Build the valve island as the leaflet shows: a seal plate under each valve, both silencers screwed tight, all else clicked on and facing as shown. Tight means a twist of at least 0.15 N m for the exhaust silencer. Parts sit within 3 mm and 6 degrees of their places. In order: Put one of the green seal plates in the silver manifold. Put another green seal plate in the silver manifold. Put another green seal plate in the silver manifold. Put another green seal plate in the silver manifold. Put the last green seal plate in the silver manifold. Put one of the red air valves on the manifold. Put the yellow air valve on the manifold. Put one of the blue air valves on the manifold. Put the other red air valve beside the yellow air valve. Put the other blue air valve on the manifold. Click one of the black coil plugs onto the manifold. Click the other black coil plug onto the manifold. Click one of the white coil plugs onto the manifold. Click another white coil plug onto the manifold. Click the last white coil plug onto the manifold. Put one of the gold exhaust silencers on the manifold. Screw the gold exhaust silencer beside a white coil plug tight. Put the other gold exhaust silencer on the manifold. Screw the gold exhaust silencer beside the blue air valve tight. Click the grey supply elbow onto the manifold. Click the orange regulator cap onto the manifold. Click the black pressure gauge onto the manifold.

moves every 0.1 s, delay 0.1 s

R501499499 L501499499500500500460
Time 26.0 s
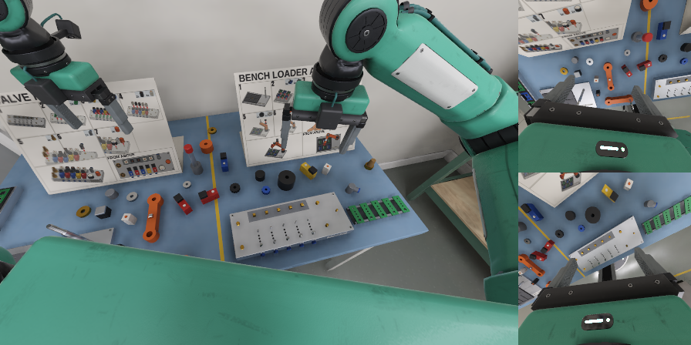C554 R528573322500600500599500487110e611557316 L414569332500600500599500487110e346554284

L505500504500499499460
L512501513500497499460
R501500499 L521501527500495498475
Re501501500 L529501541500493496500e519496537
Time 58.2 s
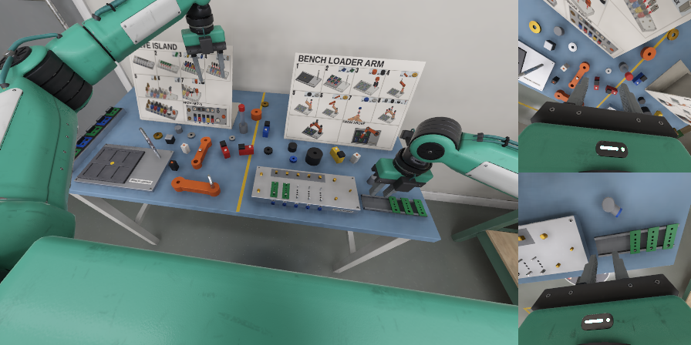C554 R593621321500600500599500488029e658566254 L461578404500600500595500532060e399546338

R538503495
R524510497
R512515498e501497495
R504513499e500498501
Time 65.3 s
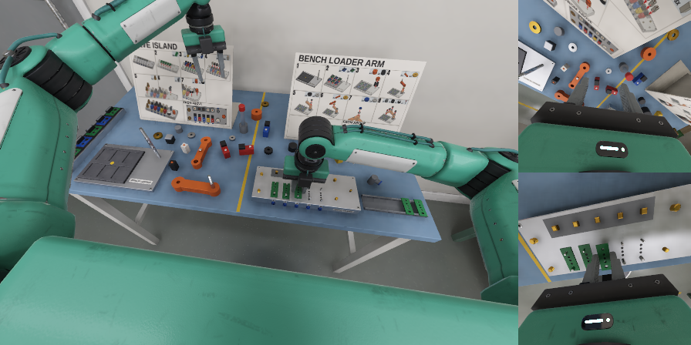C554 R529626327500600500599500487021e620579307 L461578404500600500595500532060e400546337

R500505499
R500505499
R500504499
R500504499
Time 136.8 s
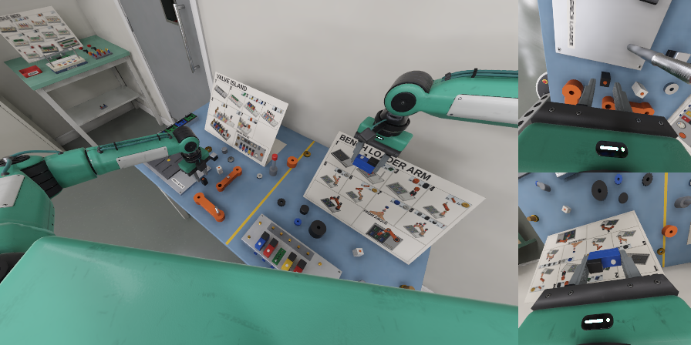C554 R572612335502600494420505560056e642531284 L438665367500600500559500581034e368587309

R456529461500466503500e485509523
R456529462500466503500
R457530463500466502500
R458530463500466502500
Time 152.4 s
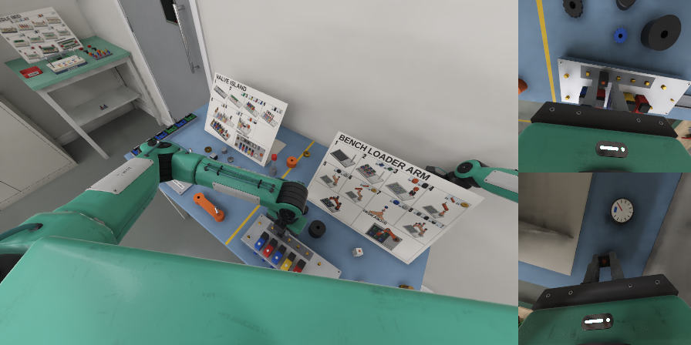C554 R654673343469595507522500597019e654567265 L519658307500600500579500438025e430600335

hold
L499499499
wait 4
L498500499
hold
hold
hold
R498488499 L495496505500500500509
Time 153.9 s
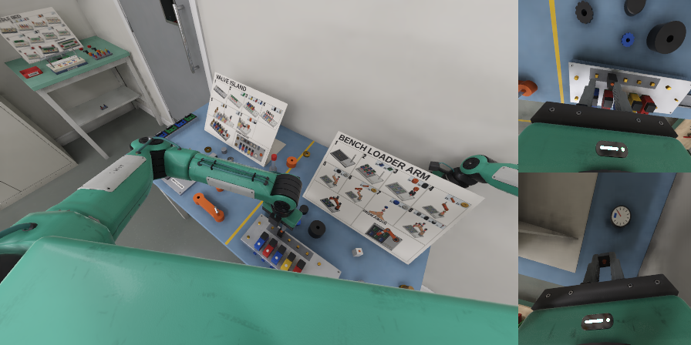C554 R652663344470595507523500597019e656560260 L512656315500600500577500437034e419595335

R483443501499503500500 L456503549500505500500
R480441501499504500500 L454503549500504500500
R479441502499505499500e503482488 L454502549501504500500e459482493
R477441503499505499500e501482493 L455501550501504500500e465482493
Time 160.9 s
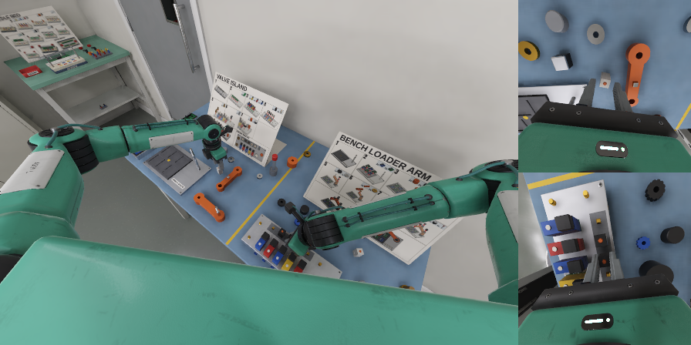C554 R526666302475595519562500579019e626581301 L454666382500600500563500422034e386582326

hold
hold
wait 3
R500499499500500500514 L500500499
R501499499500500500506 L500505498500502500500
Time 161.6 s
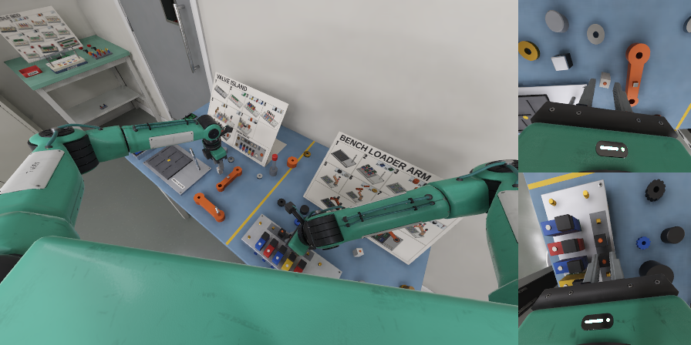C554 R526666302475595519562500579025e626581301 L454666383500600500563500422034e386582326

R501499498 L500511497500504500500
R501498498500500499500 L500514497500504500500
L500514498
L500510499
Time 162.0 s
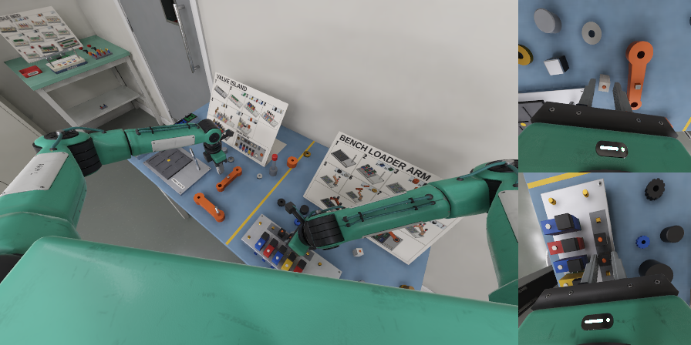C554 R526665302476595519562500579025e626581301 L454672382500600499559499419034e387585326

R499498499 L500506499501500500476
R499491499 L500503499
R500485498
R500482498
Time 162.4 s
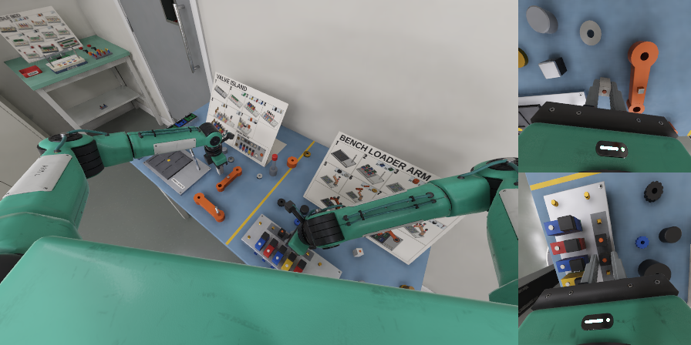C554 R526662302476595519562500579025e626579302 L454674382500600500559500419019e387586326

R500483499
R501488499
R501493499
hold
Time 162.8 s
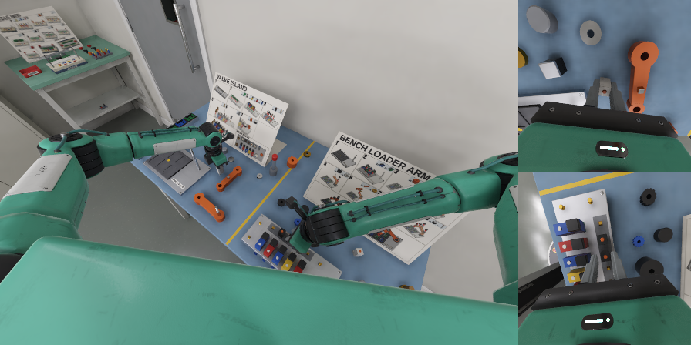C554 R526657302476595519562500579025e627576302 L454674382500600500559500419019e387586326

hold
hold
R508496504499500499500 L500490500
R517493509498500497500e511478497 L501479499
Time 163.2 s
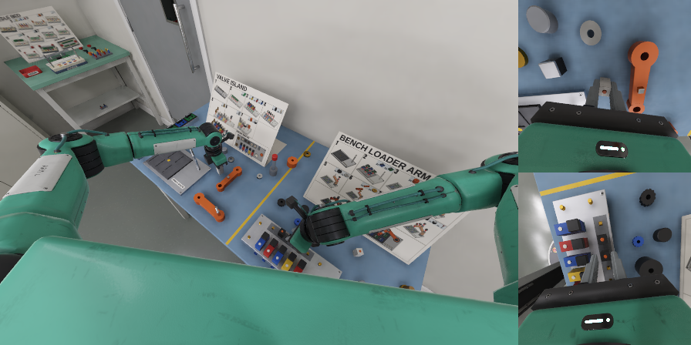C554 R526657302476595519562500579025e627576302 L454674382500600500559500419019e387586326

R530488516496500495500 L506467492500504500500
R540485520494500493500 L513463482500508500500
R548482522493500492500 L523471471500514500500e500488504
R550481523493500491500 L531483462499520500500
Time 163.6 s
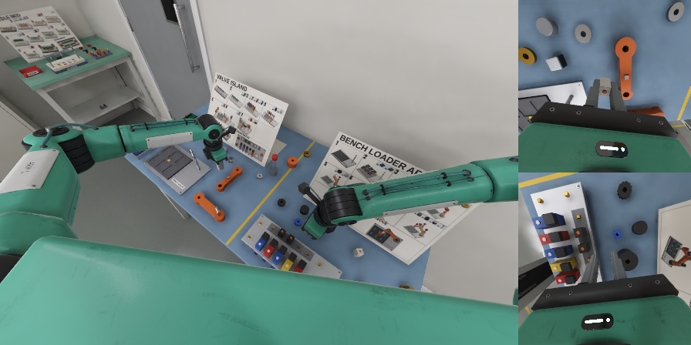C554 R543651311485598511562500579025e636560296 L459660375501600501550500413019e384580326

R548481523493500491500 L538492456499524501500
R544483522494500492500 L541496454500525500500
R537487519495500493500e508481489 L542498452500525500500
R528493514496500494500e502487496 L541498451500525500500e524504512
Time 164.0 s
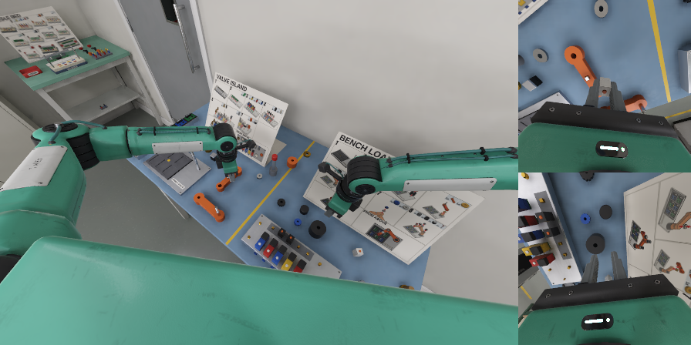C554 R561644320496600502562501579025e642549289 L476658356500600500515500401019e390581329

R517504508498500496500 L539498451500526500500e527503513
R508512504499500498500 L538499451499526500500e530505513
R503513501 L538499451499526500500e534507513
R500507501 L538497452499525500500e536507512
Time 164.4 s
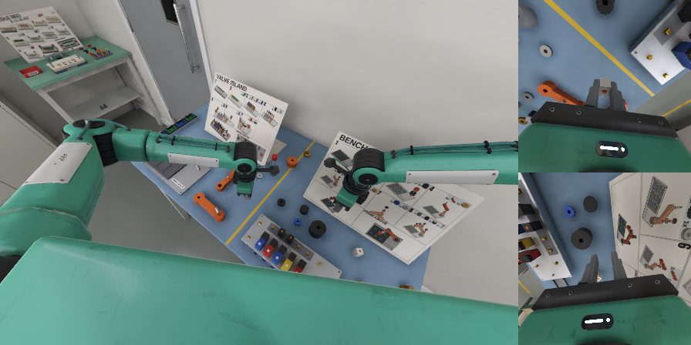C554 R566647323500600500561500579025e641549289 L493657336500600500477500403019e402582335

R499503499 L538497453500525500500e540507511
L536498455500523500500e543506510
L531500462500519499500
L524502471500515499500
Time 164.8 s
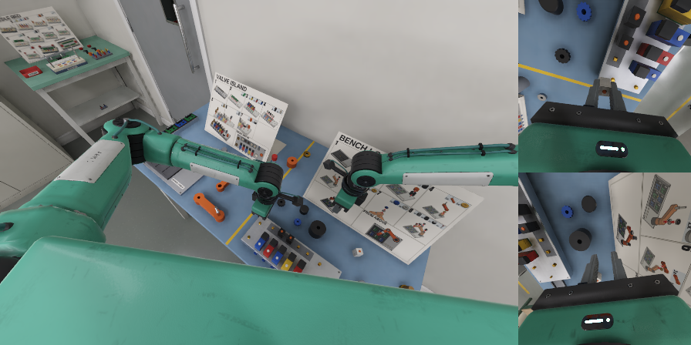C554 R566648323500600500562500579025e641550289 L507657319499600500449500414019e416585338

L513509483500509500500
L505514492499504500500
L501512497
L499508499
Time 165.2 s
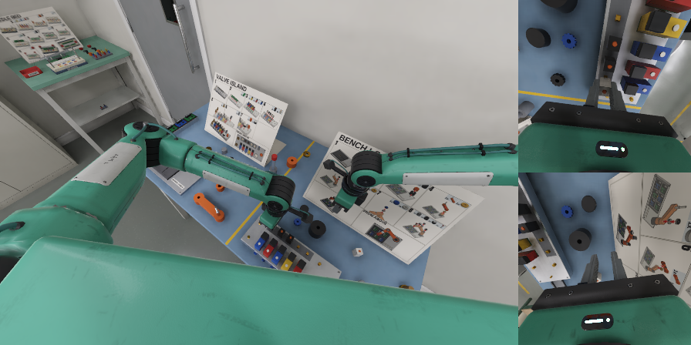C554 R566648323500600500562500579025e641550289 L512662313500600499439499421019e425589338

L498504499
L498501499501500500500
hold
hold
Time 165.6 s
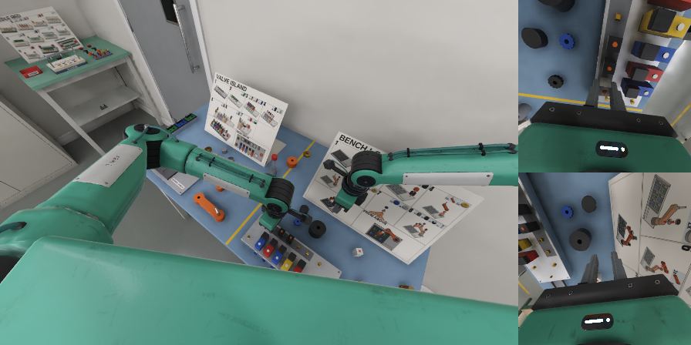C554 R566648323500600500561500579025e641550289 L512663313500600500439500421019e425589338

hold
hold
R498499500
L498499500
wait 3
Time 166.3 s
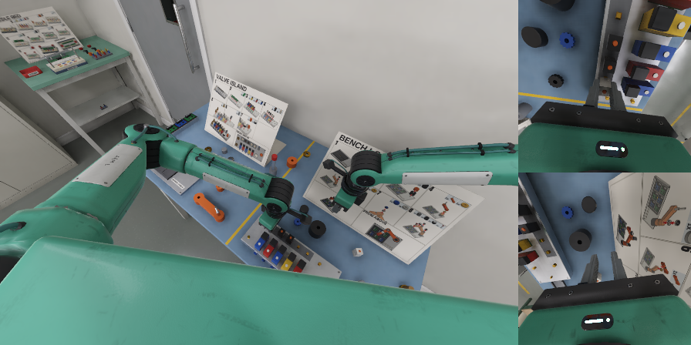C554 R566648324500600500562500579025e641550290 L512663313500600500439500421019e424589338

L499500499
L499501499
hold
hold
hold
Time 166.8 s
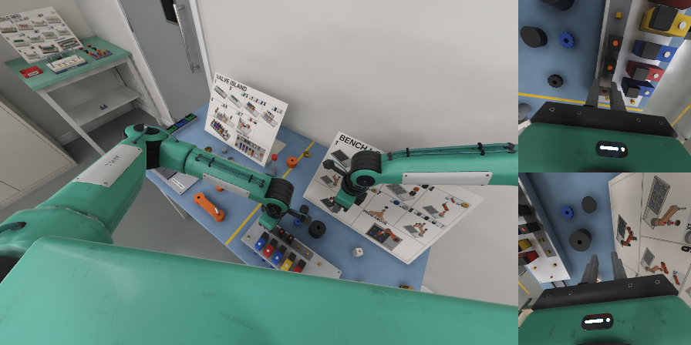C554 R566648324500600500562500579025e641550290 L512663313500600500439500421019e424590338

L500500498
L500501497
L500503497500501500500
L500504498
L499505499
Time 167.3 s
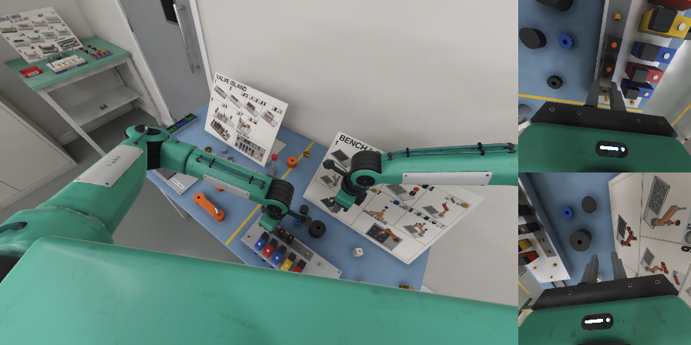C554 R566648324500600500561500579025e641550290 L512665312499600500438500421019e425590338

L499506499
L499507499
R499499499 L499508499
L499509499
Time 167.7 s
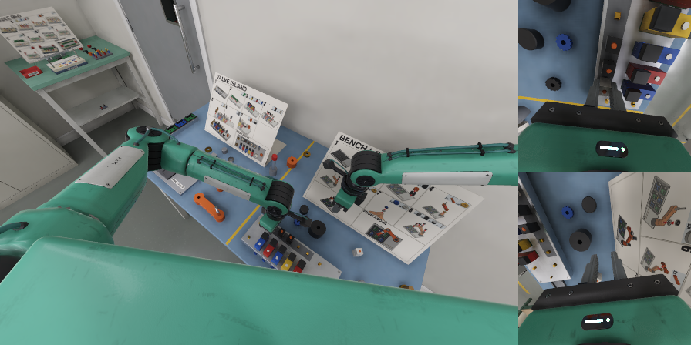C553 R566648324500600500562500579025e641550290 L512666313500600500438500421019e425591338

L499509499
L499499499
hold
hold
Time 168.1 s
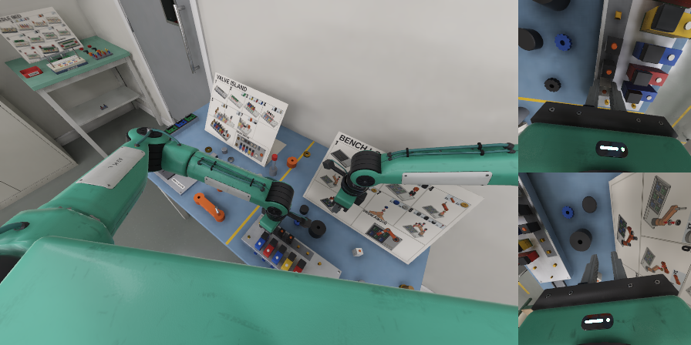C554 R566648324500600500561500579025e641550290 L512667313500600500438500421019e425592338

hold
hold
hold
hold
